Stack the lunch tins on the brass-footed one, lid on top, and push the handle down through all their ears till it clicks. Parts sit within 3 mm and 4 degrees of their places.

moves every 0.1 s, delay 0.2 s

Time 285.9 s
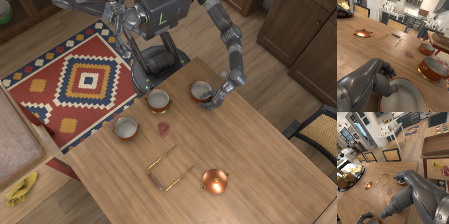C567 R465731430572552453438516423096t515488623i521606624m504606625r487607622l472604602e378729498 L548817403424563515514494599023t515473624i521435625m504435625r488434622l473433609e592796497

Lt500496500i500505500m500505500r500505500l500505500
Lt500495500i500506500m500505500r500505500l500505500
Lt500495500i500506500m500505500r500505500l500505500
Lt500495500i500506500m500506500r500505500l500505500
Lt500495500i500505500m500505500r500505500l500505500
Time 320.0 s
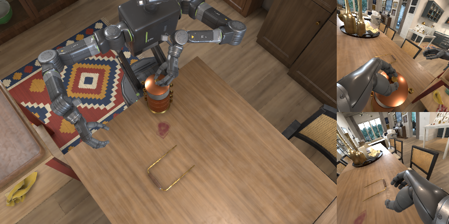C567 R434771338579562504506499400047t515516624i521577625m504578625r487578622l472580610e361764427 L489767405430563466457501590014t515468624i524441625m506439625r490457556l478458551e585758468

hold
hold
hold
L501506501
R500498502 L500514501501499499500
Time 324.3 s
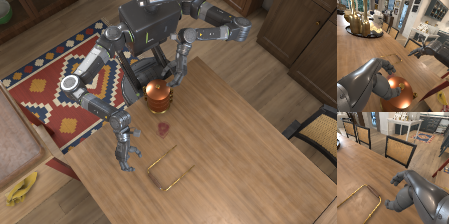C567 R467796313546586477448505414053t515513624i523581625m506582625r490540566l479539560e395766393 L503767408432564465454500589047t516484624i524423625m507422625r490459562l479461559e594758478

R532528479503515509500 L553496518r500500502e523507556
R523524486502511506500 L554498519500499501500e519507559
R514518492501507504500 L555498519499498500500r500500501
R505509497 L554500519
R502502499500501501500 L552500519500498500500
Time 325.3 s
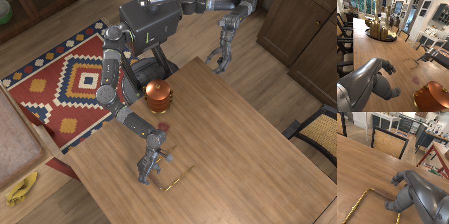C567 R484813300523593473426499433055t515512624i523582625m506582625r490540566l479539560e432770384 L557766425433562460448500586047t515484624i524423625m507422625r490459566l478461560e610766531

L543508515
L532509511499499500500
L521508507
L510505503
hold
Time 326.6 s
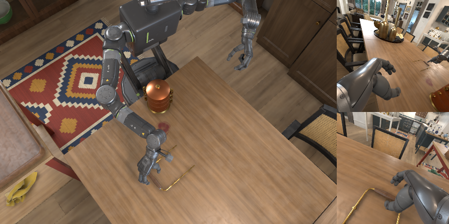C567 R484813300523593473426499432055t515512624i523582625m506582625r490540566l479539560e432770384 L582771433434562457446500584047t515484624i524423625m507422625r490459566l478461560e607768549

hold
R501507499t500504500i500497500m500498500
R503515497t500506500i500495500m500495500
R504523495
R504523494t500504500i500495500m500495500
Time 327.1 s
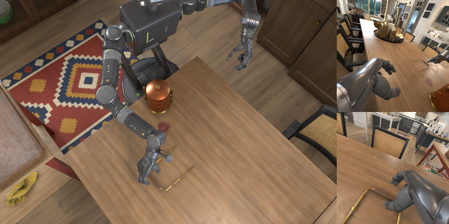C567 R484815300523593473426499432052t515514624i523580625m506581625r490540566l479539560e432770384 L582771433434562457446500584047t515484624i524423625m507422625r490459566l478461560e607768549

R503520496t500503500i500496500m500496500
R502513498t500503500i500496500m500496500
R501506499t500503500i500496500m500496500
Rt500504500i501496500m500496500
Ri500496500m500496501
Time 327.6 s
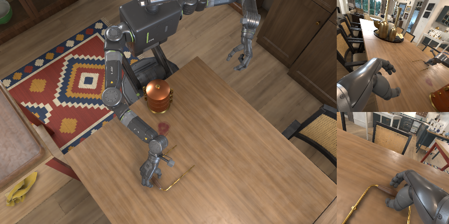C567 R486824297523593473426499432039t515519624i523574625m506574625r490540566l479539560e437775384 L582771432434562457446500584047t515484624i524423625m507422625r490459566l478461560e607768549

Rt500504500i500496500
Rt500504500i500496500m500496500
R500502501501500499500i500496500m500495500
Rt500504500i500496500
Rt499504500i500496500m500496500
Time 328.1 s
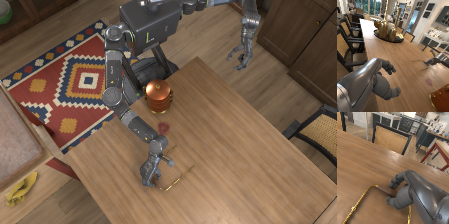C567 R486824297523593472426498433028t516525624i524567625m506570625r490540566l479539560e438775384 L582771433434562457446500584047t515484624i524423625m507422625r490459566l478461560e607768548

Rt499504500i500496500m500496500
Rt500504500i500496500m500496500
Rt500499500m500496501
Ri500501500m500496501
Ri500501500m499496501
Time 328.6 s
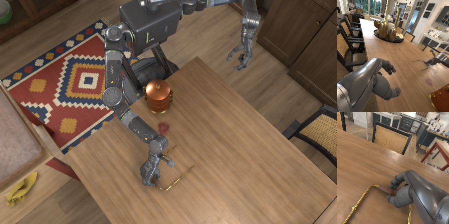C567 R486824297524593473426499433020t515529625i524562626m507566625r490540566l479539560e438775384 L582771433434562457446500584047t515484624i524423625m507422625r490459566l478461560e607768548

Rm499495500
R500502502m499494500
Rm500494500
Rt500505499i500497499m500498499
Rt501515496i499492498m499494497r500500497l500500498
Rt502524492i498488496m499490495l501500497
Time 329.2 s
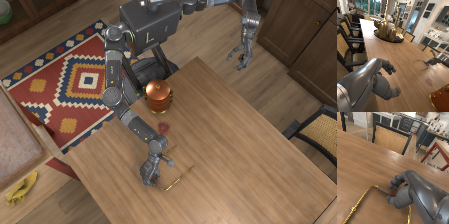C567 R486824297524593473426499433019t515527624i524563626m507561626r490540566l479539560e437775384 L582771433434562457446500584047t515484624i524423625m507422625r490459566l478461560e607768548

Rt503524492i498488496m499488495r500500497
Rt503524492i498488496m499487495r500500497l501501497
Rr500500497
Rr500500497l500500498
Ri498487495r500500497l500500498
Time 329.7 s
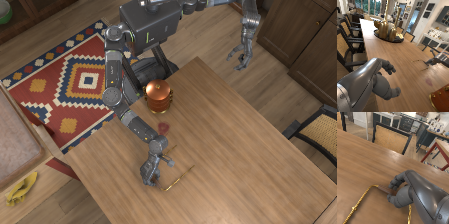C567 R486824297524593473426499433015t515531624i524561625m506561625r490540562l479540556e437775384 L582771433434562457446500584047t515484624i524423625m507422625r490459566l478461560e607768548

R499501501
R499494502500500500500t502523491r500501497l500501498
R498484502498500501500
R495469504494498503500t502520493i498490496m500490495l500501498e487485498
R492457506491496504500t502517495i498492498m500492497r499501499
R488449509488494506500t502518494i498492497m500492496l500501499
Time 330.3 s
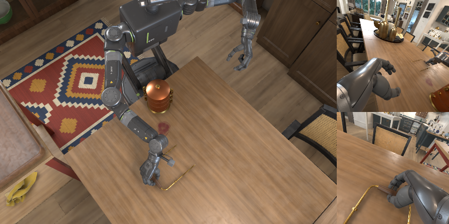C567 R486821297523593471426497432014t514530624i524560625m506560625r490541557l479541552e437774384 L582771432434562457446500584047t515484624i524423625m507422625r490459566l478461560e607768549

R486447510485493507500t503521493i498490497m500491496r500501499
R485449510483493508500t503524492i498489496m500489495r500502499
R485452510483493508500t503525491e470485504
R485453510483492509500m499489495e471485505 Le500497500
R485455510483492509500i499489496e473487506
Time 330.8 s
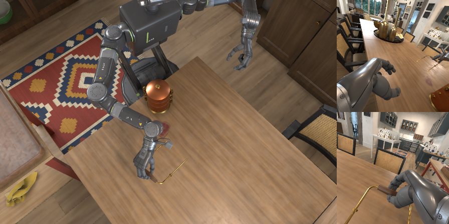C567 R480796301516586452436472429015t514530624i523560625m507560625r490543556l478542551e422766385 L582771433434562457446500584047t515484624i524423625m507422625r490459566l478461560e607768549

R485456511483492508500e474491507
R484458511483492508500e474493508
R484459511483492508500e471495510
R484460510483493508500e474495510
R484460510483493508500e474497511
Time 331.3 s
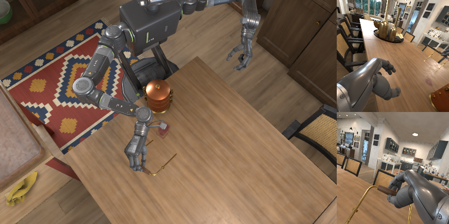C567 R472774305512571430452443434015t514530624i524560625m506560625r490543556l478542551e408760388 L582771432434562457446500584047t515484624i524423625m507422625r490459566l478461560e607767549

R483459510482492508500e473496513
R483462510482492509500
R483462510482492509500
R483464510483492508500
R483463510483492508500
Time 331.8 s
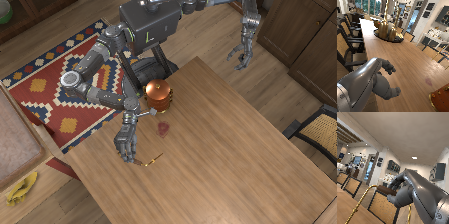C567 R464754309513549414470419450014t514530624i524559625m506560625r490543556l478542551e394758394 L582771432434562457446500584047t515484624i524423625m507422625r490459566l478461560e607767549

R483463510483492508500
R483464510483492508500
R482465510482492508500
R482467510482493508500
R483472509484493507500
